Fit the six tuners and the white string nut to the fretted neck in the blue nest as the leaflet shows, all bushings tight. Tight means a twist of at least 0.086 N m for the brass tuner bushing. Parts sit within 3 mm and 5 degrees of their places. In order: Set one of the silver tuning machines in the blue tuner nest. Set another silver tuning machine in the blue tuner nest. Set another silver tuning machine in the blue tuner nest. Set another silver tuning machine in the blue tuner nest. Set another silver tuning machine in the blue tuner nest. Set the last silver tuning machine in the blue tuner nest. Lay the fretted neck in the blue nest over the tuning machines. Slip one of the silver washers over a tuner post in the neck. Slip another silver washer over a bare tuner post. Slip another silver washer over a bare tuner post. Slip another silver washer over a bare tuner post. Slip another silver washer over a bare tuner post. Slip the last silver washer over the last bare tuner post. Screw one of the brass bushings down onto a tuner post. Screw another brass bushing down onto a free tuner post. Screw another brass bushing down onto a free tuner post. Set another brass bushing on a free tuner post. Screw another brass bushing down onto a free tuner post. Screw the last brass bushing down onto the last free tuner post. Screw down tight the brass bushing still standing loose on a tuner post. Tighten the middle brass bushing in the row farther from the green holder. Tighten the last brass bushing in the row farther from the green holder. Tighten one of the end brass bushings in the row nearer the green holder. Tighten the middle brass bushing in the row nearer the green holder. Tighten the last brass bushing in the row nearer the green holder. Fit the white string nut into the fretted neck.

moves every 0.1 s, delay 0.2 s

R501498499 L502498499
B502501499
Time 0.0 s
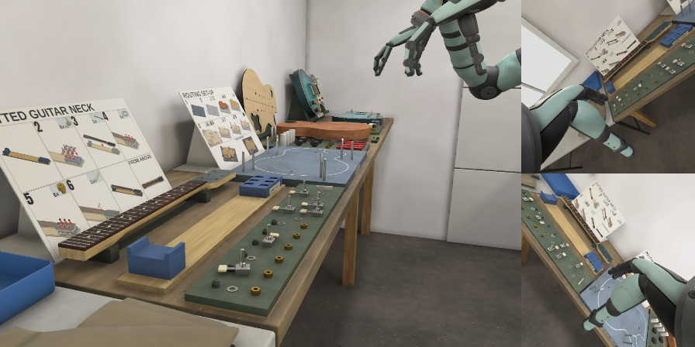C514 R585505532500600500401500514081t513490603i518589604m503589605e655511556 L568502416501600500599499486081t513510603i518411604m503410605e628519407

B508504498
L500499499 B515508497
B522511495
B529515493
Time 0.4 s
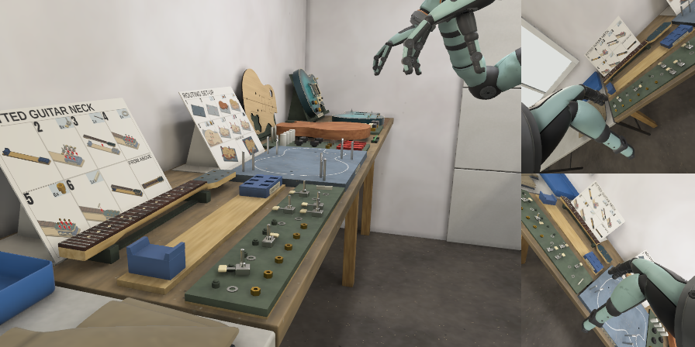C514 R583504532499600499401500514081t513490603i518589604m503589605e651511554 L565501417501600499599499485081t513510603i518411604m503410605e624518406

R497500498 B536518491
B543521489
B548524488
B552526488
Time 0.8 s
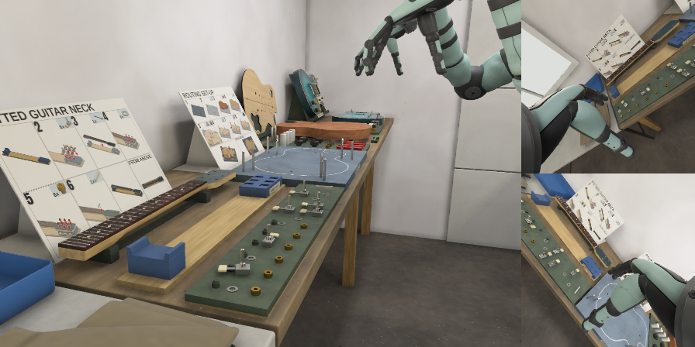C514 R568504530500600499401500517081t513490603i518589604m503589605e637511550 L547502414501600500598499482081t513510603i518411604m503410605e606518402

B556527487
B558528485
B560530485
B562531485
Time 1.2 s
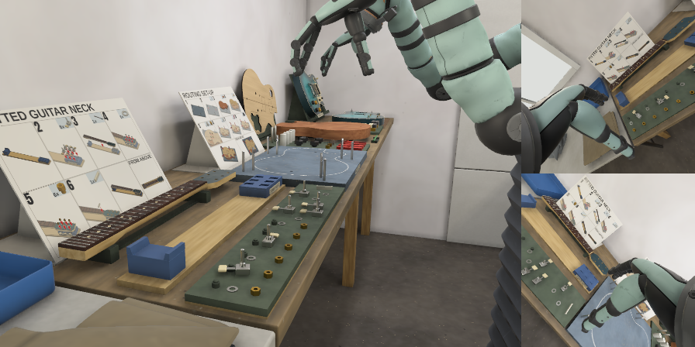C514 R545505527500600499402500521081t513490603i518589604m503589605e615511545 L518502413501600500598499478081t513510603i518411604m503410605e578518399

B562530485
B561529485
B559529486
B556528487
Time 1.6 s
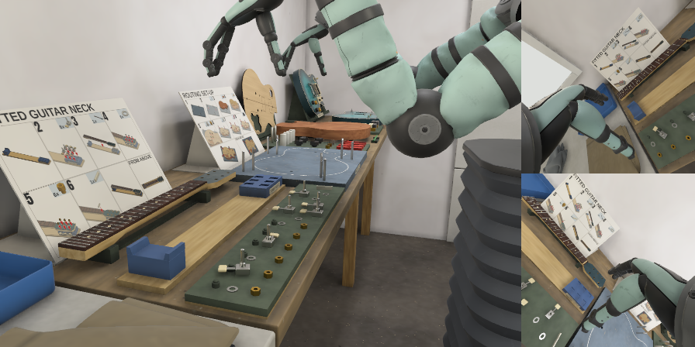C514 R519505525500600500403500525081t513490603i518589604m503589605e591511540 L487503412501600500596499474081t513510603i518411604m503410605e546518396

B552526487
B547524488
B542521490
B537518491
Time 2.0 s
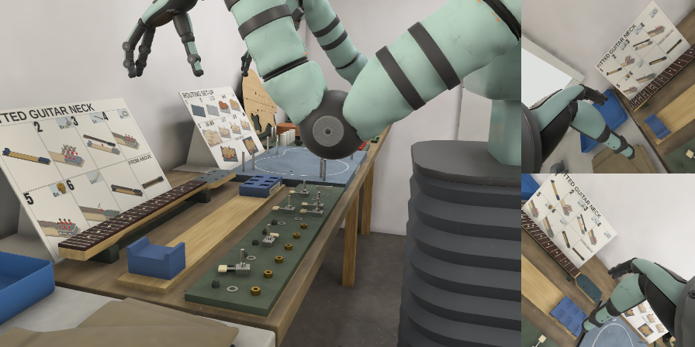C514 R496505524500600500404500529081t513490603i518589604m503589605e569511537 L460503413501600499595498470081t513510603i518411604m503410605e519519395

B530515493
B523511494
B516508496
B508504498
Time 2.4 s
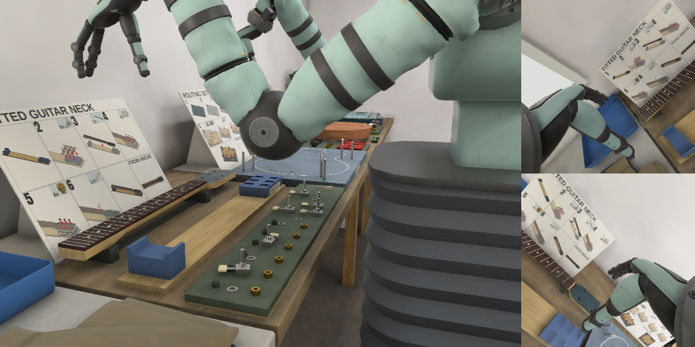C514 R483505525500600500405500531081t513490603i518589604m503589605e556511535 L444503414502600500595498468081t513510603i518411604m503410605e503519395

hold
hold
hold
hold
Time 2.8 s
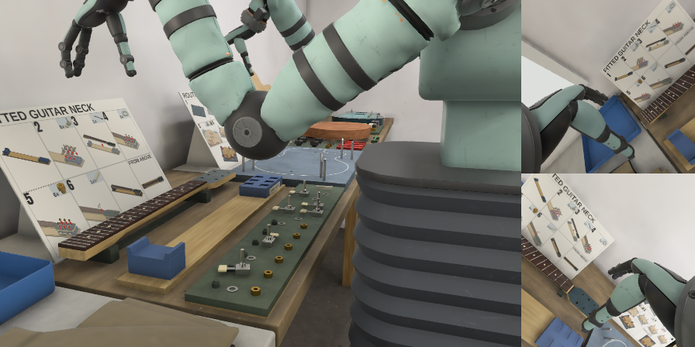C514 R482504525500600500405500532081t513490603i518589604m503589605e555511535 L443502414501600500594499467081t513510603i518411604m503410605e501519395

hold
hold
hold
hold
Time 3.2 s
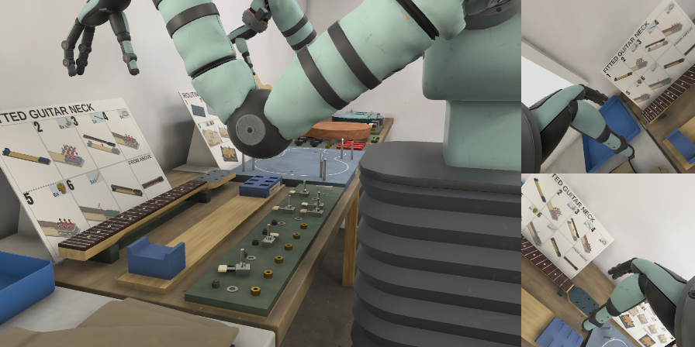C514 R482505525500600499405500532081t513490603i518589604m503589605e554511535 L443502415501600499594499467081t513510603i518411604m503410605e501518394

hold
R505501499t500501500i500499500m500499500
R509506499t500502501i500498501m500497500
R515513499t500504501i500498501m500498500
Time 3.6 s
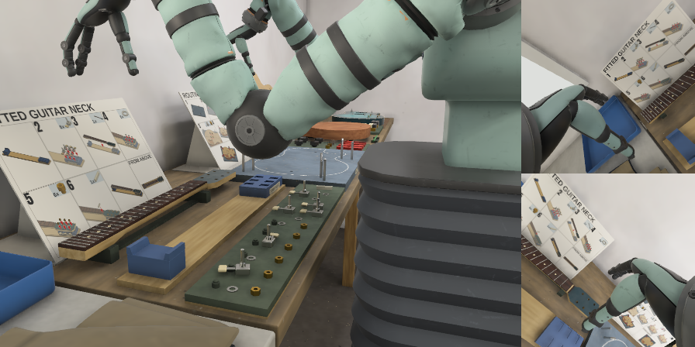C514 R483505525500600500405500532081t513490603i518589604m503589605e555511535 L443502415501600499594499467081t513510603i518411604m503410605e501518394

R522520498t500513503i500491502m500493500
R528525498t500507501i500494501m500496500e529524497
R532528498t500505500i500494500m500493500e533527494
R533529497i500496498m500495500
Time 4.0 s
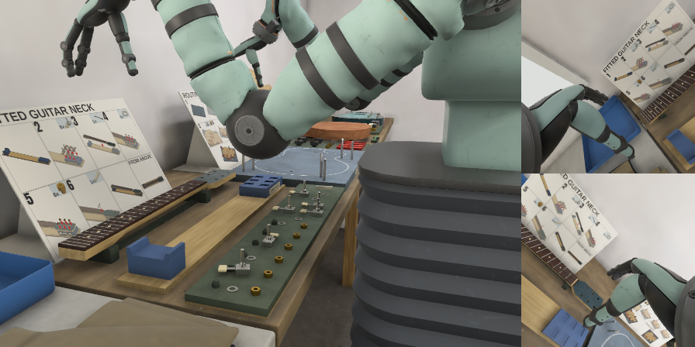C514 R492514525499600500405499532070t513499606i518580607m503584605e565519535 L443502415501600499594499467081t513510603i518411604m503410605e501518394

R532530497t500503499m500493500
R532531498t500509500i500493499m500493500
R532531498t500506500i500496500m500493500
R532529498t500509500i500495500m500490500e544518484
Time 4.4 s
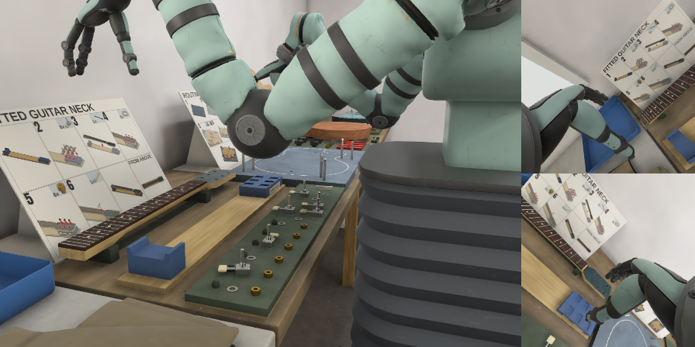C514 R506528524499600500405499532060t513503605i518575605m503576605e583530532 L443502415501600499594499467081t513510603i518411604m503410605e501518394

R532529499t500505500i500493500m500493500
R531529498t500510500i500490500m500490500
R529529497500500500500t500510500i500493500m500495500
R523527498i500495500m500495500
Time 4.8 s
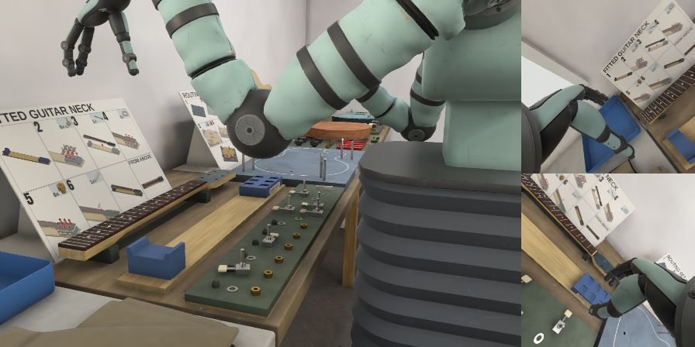C514 R520542524499600500405500532043t513511605i518566605m504567605e604537524 L443502415501600499594499467081t513510603i518411604m503410605e501518394

R517525499t500503500i500495500m500495500
R511523499t500502500i500498500m500499500
R505521499t501510498i500492499m500496499
R502521499t500502500i500499500m500498500
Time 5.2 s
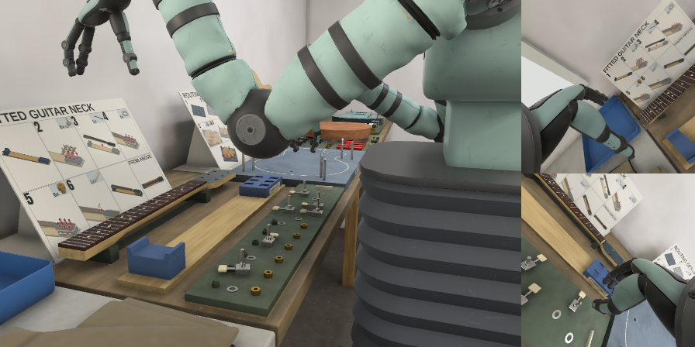C514 R528554523499600500405500532030t513518605i518560605m504561605e618537518 L443502415501600499594499467081t513510603i518411604m503410605e500518394

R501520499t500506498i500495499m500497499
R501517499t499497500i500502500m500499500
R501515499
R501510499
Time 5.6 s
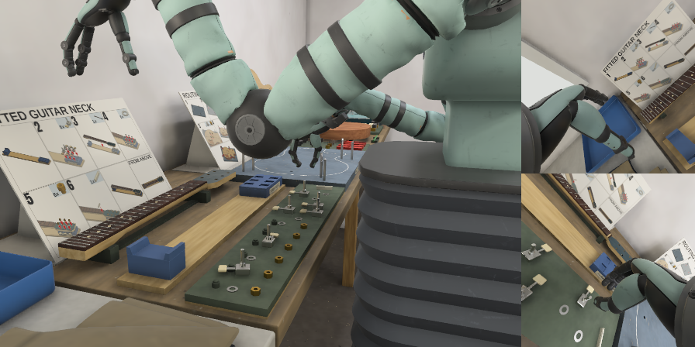C514 R528564523500600499405500532022t513523604i518557605m504558605e622538515 L443502415501600499594499467081t513510603i518411604m503410605e500518394

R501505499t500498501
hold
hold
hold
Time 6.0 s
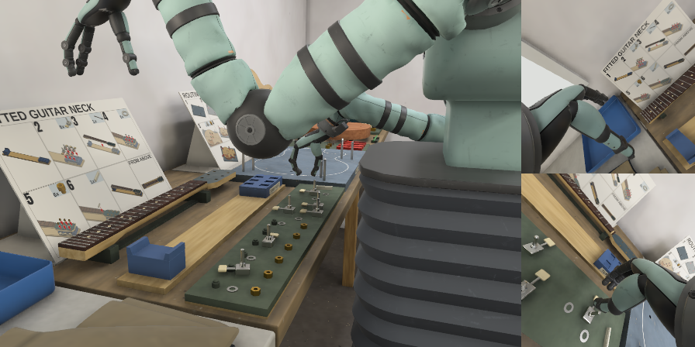C514 R528567523499600499405500532026t513520605i518558605m504558605e623538514 L443502415501600499594499467081t513510603i518411604m503410605e500518394

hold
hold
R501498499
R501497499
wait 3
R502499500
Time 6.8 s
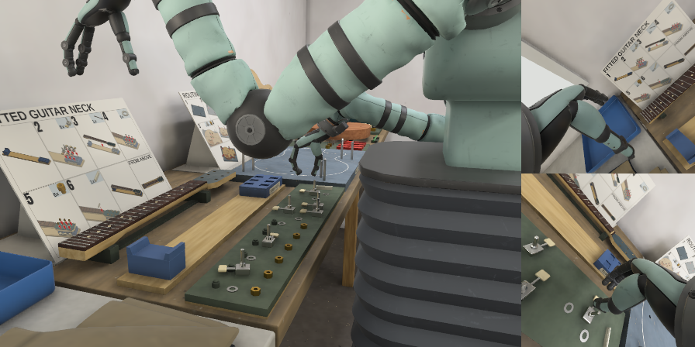C514 R528566523499600499405500532026t513520605i518558605m504558605e623538514 L443502415501600499594499467081t513510603i518411604m503410605e500518394

R504500500t500502500i500499501m500499501
R508501502t500505499i500499500m500499500
R511502504t500503500
R511504504t500504499i500497499m500499499
R510506503t501509497i500493498m500497499
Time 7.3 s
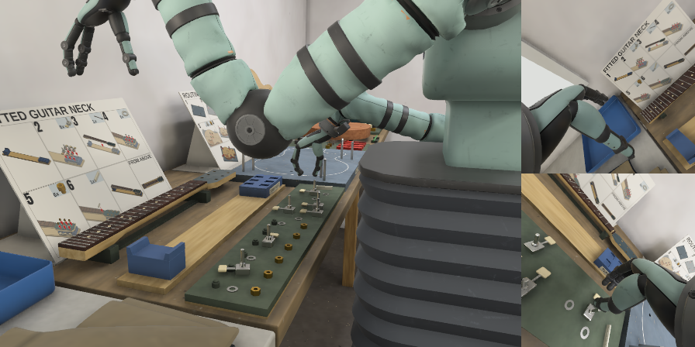C514 R530567524499600499405500532022t513523604i518558605m504558605e626537514 L443502415501600499594499467081t513510603i518411604m503410605e500518394

R507508502t500499500i500499500m500499500
R505510501t501507499i500497500m500498500
R502510499t499496502i500502501m500500501
R501509499t500500501i500500501
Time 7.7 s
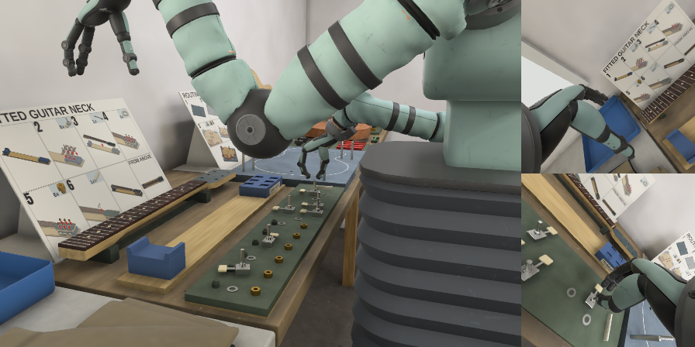C514 R534571526499600500405500532015t513527603i518554604m504556604e630535513 L443502415501600499594499467081t513510603i518411604m503410605e500518394

R501506499t501509497i500493498m500496499
R501502499t500499500i500499500m500499500
Rt500508498i500495499m500497499
Rt499494502i500503502m500499501
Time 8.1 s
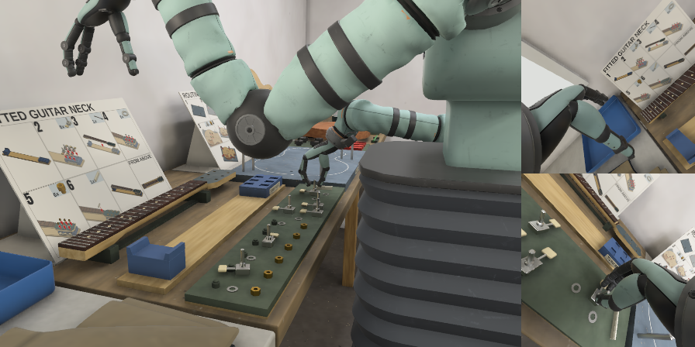C514 R534575526499600499405500532007t514532603i518550604m504553604e630536512 L443502415501600499594499467081t513510603i518411604m503410605e500518394

Rt500501500i500499500m500499500
Rt500494502i500502501m500500501
Rt500496501i500501500
R501499500
R502499500t500503500i500497500m500497500
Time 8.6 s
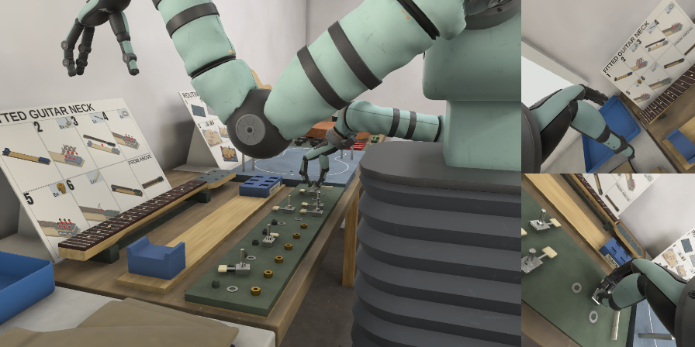C514 R534575526499600499405500532012t513528605i518552605m504553605e630536512 L443502415501600499594499467081t513510603i518411604m503410605e500518394

Rt500506500i500495500m500494500
Ri500495500
R501498499t500505500i500494500m500494500
Rt500505500i500494500m500494500
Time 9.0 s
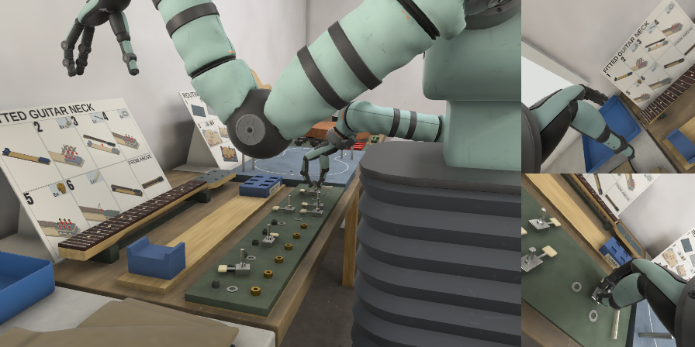C514 R535575526499600499405500532005t513531605i518548605m504548606e630535513 L443502415501600499594499467081t513510603i518411604m503410605e500518394

Rm500496500
Rt500506497i500497498m500498498
Rt501511495i499495497m500497497
Rt501514493i499494496m500496496
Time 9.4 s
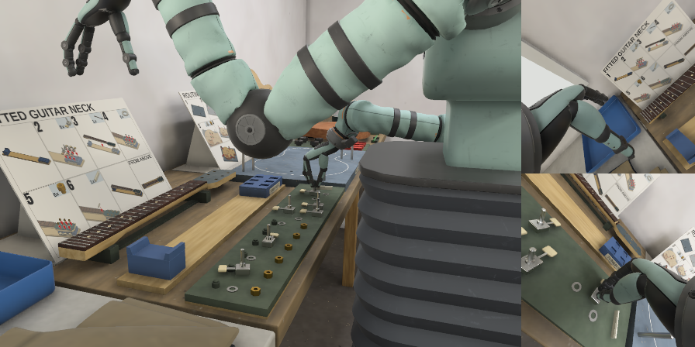C514 R535575526499600499405500532000t513535604i518542605m503545606e630535513 L443502415501600499594499467081t513510603i518411604m503410605e500518394

Rt501512495m500495497
Rt500508497i500496498m500496498
hold
Ri500495498m501497499
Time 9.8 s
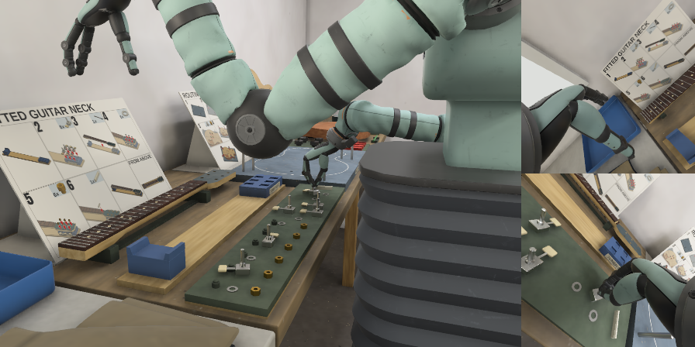C514 R535575526499600499405500532000t514538603i517542604m503544604e630535513 L443502415501600499594499467081t513510603i518411604m503410605e500518394

hold
Rt501503499i500498499m501500500
Rt500496501i500502501m500503501
Rt500492502i500506501m500505501
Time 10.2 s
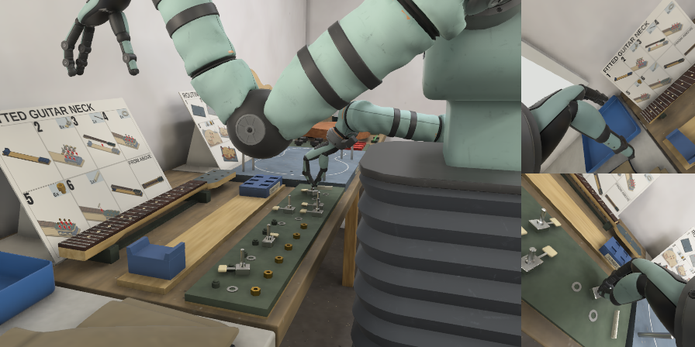C514 R535575526499600499405500532000t513539603i518542604m504544604e630535513 L443502415501600499594499467081t513510603i518411604m503410605e500518394

Rt500491502i500506501
Rt500494501i500505500m500504500
Rt500496500i500505500m500503500
Rt500495500i500508500m500506500
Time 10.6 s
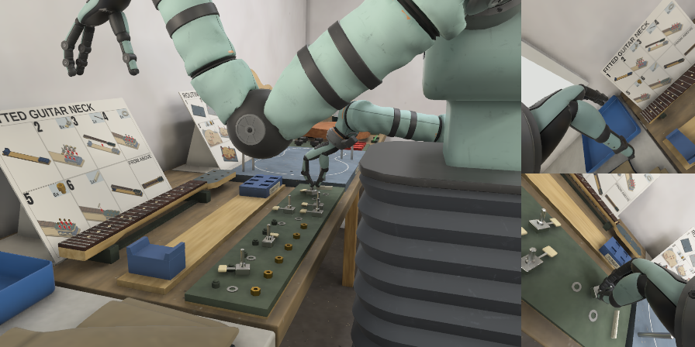C514 R535575526499600499405500532005t513531604i518548605m504549605e630535513 L443502415501600499594499467081t513510603i518411604m503410605e500518394

Ri500508501m500506500
hold
Rt500496500i499506501m500505500
Rt500492500i499510500m500508500
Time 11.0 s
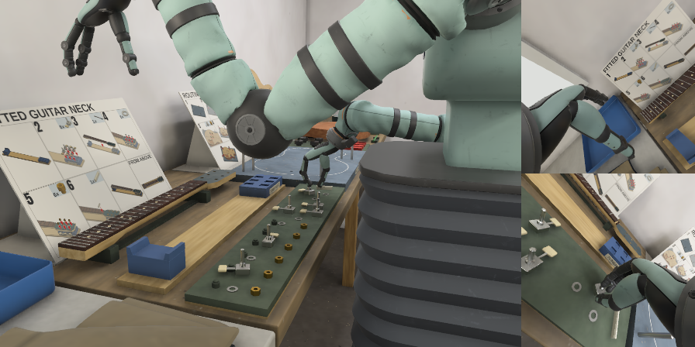C514 R535575526499600499405500532016t513527604i518555605m503556605e630535513 L443502415501600499594499467081t513510603i518411604m503410605e500518393

Ri499510499m500508499
Ri499508499m500506499
hold
Ri500501500m501500500
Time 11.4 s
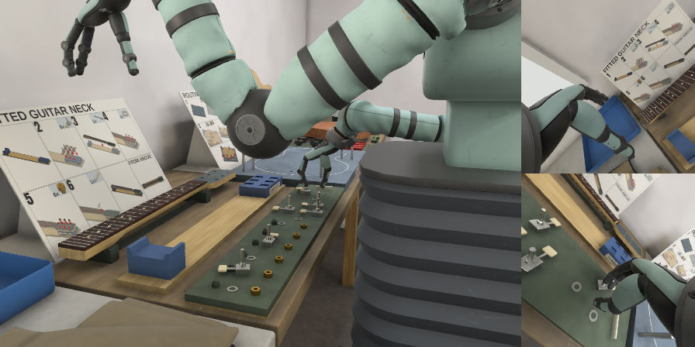C514 R535575526499600499405500532032t513520604i517564605m503564605e630535513 L443502415501600499594499467081t513510603i518411604m503410605e500518394

Ri500499500
Ri500497501m501497501
Ri500497501m501496501
Ri500496501
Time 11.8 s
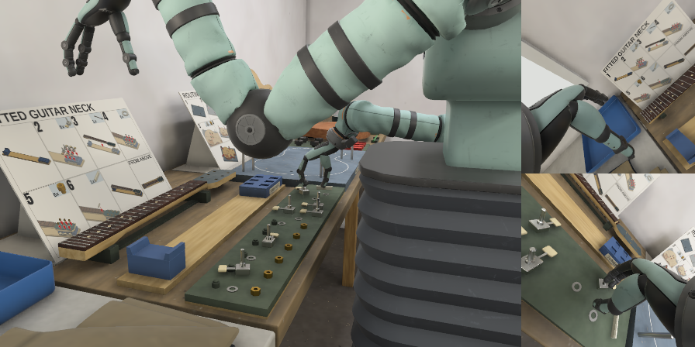C514 R535575526499600499405500532033t513519604i518564605m503564605e630535513 L443502415501600499594499467081t513510603i518411604m503410605e500518394

Rm501497500
Ri499497500m500497500
hold
Ri499498499m500498500
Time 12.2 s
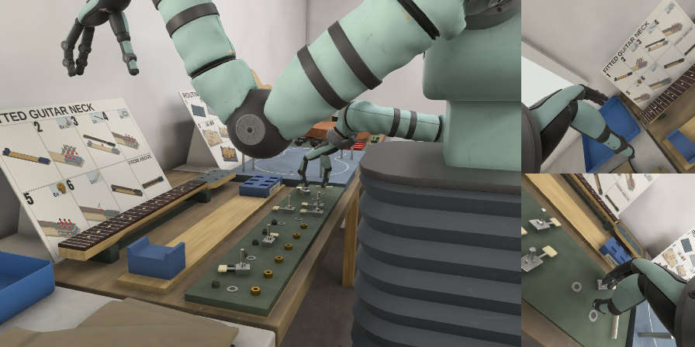C514 R535575526499600499405500532029t513519604i518560606m504560606e630535513 L443502415501600499594499467081t513510603i518411604m503410605e500518394

hold
hold
hold
hold
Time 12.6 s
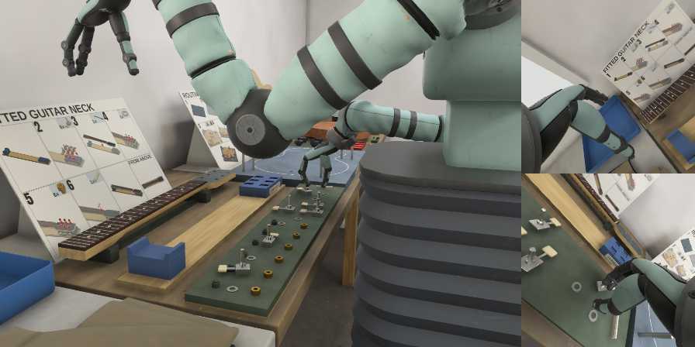C514 R535575526499600499405500532027t513519604i517558605m503559606e630535513 L443502415501600499594499467081t513510603i518411604m503410605e500518394

R501497499i500501500m500500499
hold
R501496500
R500495500
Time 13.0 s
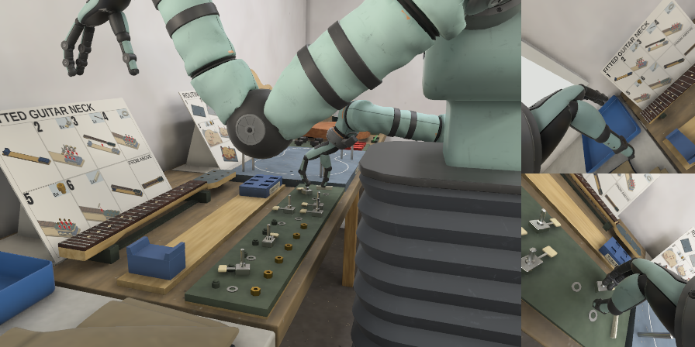C514 R535575526499600499405500532028t513519604i518559605m503559605e631535513 L443502415501600499594499467081t513510603i518411604m503410605e500518394

R500496499i500501501m501500500
R501497499
R501497499
hold
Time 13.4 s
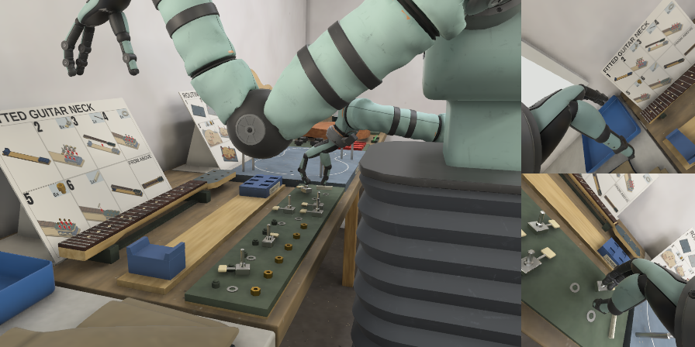C514 R535573526499600499405500532028t513519604i518560606m504559605e630535513 L443502415501600499594499467081t513510603i518411604m503410605e500518394

hold
hold
R501498499500499500500
R500498499500496500500i499500499
R499499499500492501500m500500501
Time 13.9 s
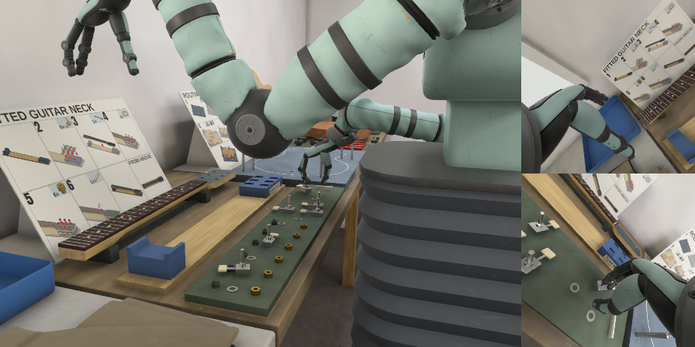C514 R535573526499600499405500532028t513519604i518560606m504559605e630535513 L443502415501600499594499467081t513510603i518411604m503410605e500518394

R499499499500489501500
R499498499500486500500
R498498499500484500500
R497498499500483501500
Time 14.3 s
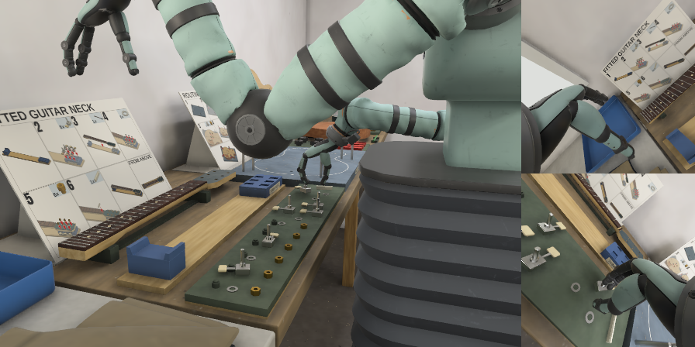C514 R534573526499600499401499515028t513519604i518559605m503560606e631531520 L443502415501600499594499467081t513510603i518411604m503410605e500518394

R497498499500483501500
R498499498500483501500m500500499
R498498498500483501500i500501501e494488518
R498498498500483500500
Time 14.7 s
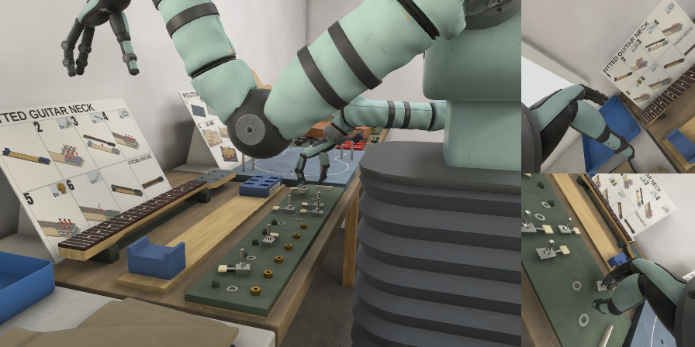C514 R533573525498600499400498492028t513519604i517559605m503560606e629525530 L443502415501600499594499467081t513510603i518411604m503410605e500518394

R497498498500483501500
R498498499500483501500m500499500
R498498499500483500500
R498498498500482500500m501499500
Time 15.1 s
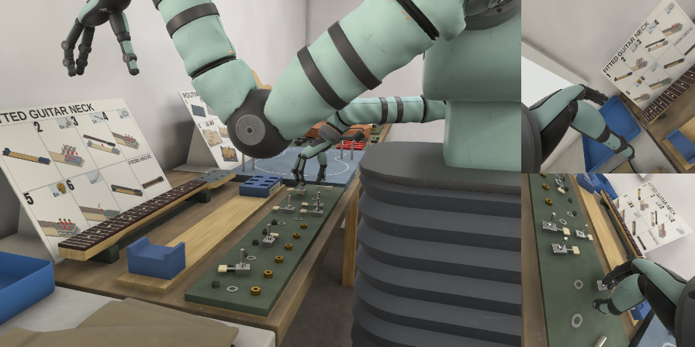C514 R531573525497600499406497466029t513519604i518560606m503560605e626519538 L443502415501600499594499467081t513510603i518411604m503410605e500518394

R497498498500483501500i500499500
R497498498500483501500
R498498498501483500500i500499499
R498498498501483500500
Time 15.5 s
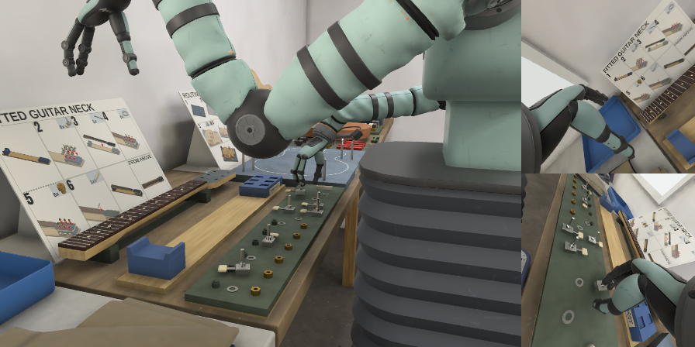C514 R530573525497600499418497442028t513519604i518560606m504560605e620516543 L443502415501600499594499467081t513510603i518411604m503410605e500518394

R498499498500483500500e485501503
R497498499500483501500
R497498498501483501500i500501500
R498498497501482500500m500499499
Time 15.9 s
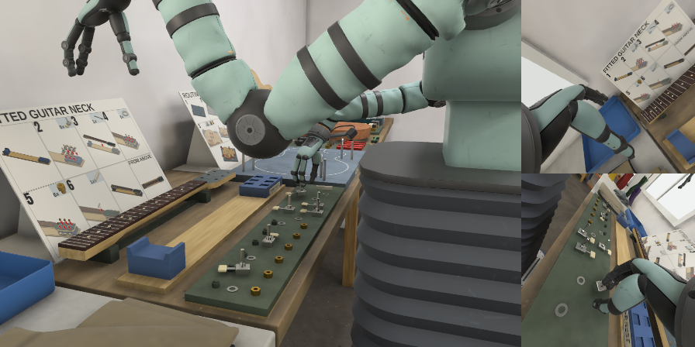C514 R529573524497600499437497423028t513519604i518559605m504560605e614515545 L443502415501600499594499467081t513510603i518411604m503410605e501518393

R498498498501483500500i499501500
R497498498501483500500
R497498498501483500500i499501501m500499500
R498498498501483501500
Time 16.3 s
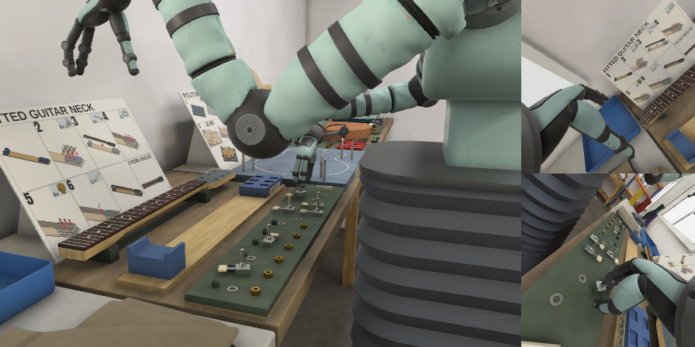C514 R528573524496600499460498409028t513519604i518559605m504559605e607515547 L443502415501600499594499467081t513510603i518411604m503410605e501518393

R498499498501483501500
R498498498501483500500
R498498498501483500500
R498498498501483500500m500500501
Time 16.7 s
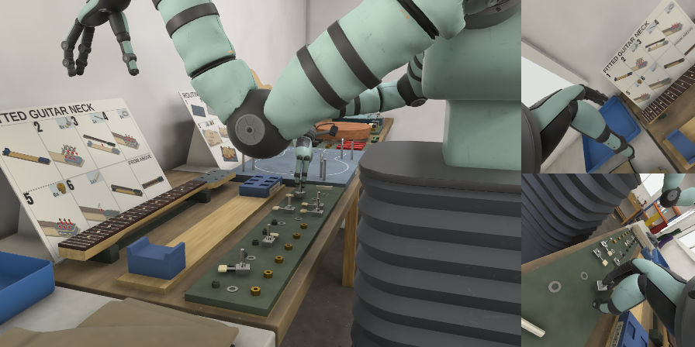C514 R526573523495600499486499401028t513519604i517560606m503559605e599514548 L443502415501600499594499467081t513510603i518411604m503410605e501518393

R497498498501483500500
R498499498501485500500
R499500499501487500500
R499500499501490501500i500500499
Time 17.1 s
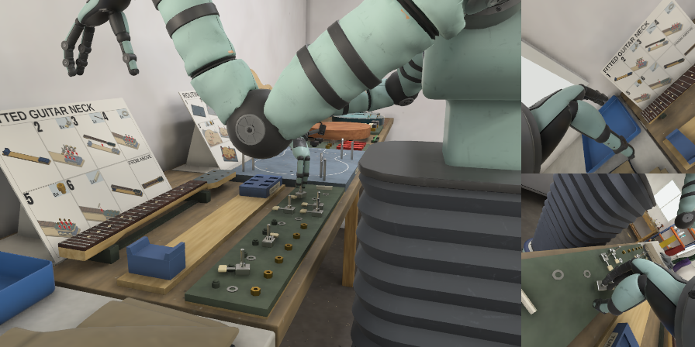C514 R525573523495600499512500401028t513519604i517560606m503560606e592514548 L443502415501600499594499467081t513510603i518411604m503410605e501518393

R499500499500494500500m501500499
R500500499
R501500498
hold
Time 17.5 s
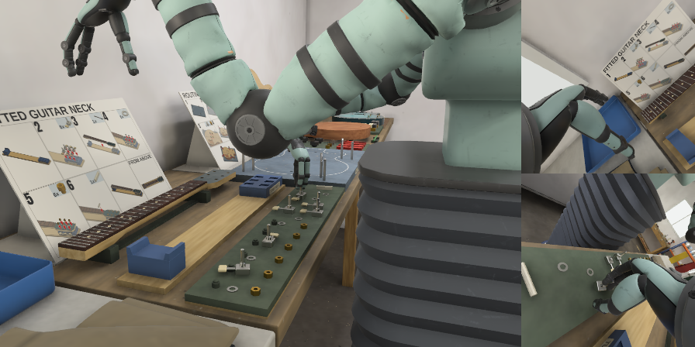C514 R524574523495600499525500403028t513519604i518560605m503559605e589514547 L443502415501600499594499467081t513510603i518411604m503410605e501518394

hold
hold
Ri500500501 Lm500501500
Li498500500m500513500
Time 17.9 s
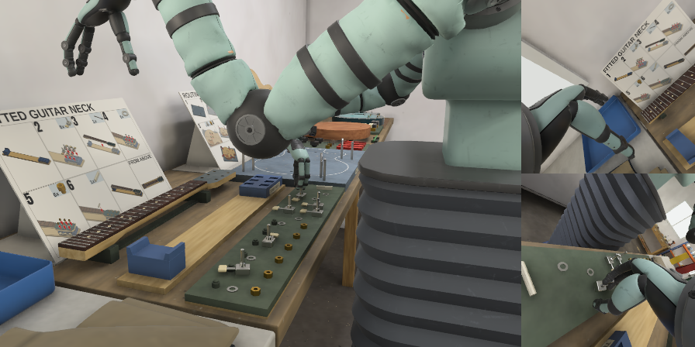C514 R525575523495600499525500403028t513519604i518560605m504560605e589514547 L443502415501600499594499467081t513510603i518411604m503410605e501518394

Li497500500m500540488
Li496500500m501547471
Li497500500m502537460
Rm500499500 Li498500500m502517468
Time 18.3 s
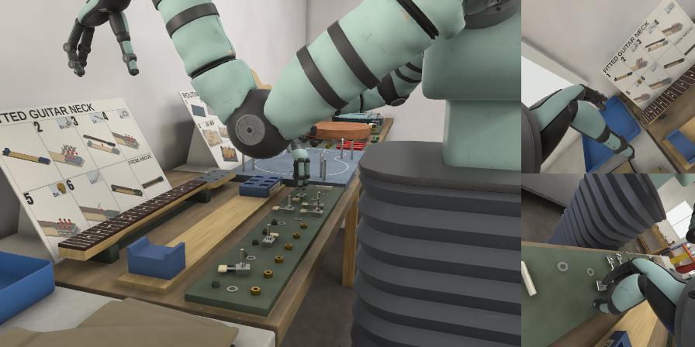C514 R525575523495600499524500403028t513519604i518560606m504560605e589514547 L443502415501600499594499467069t513510603i515411604m503447595e501518394

hold
hold
Lm500500498
Ri499500499
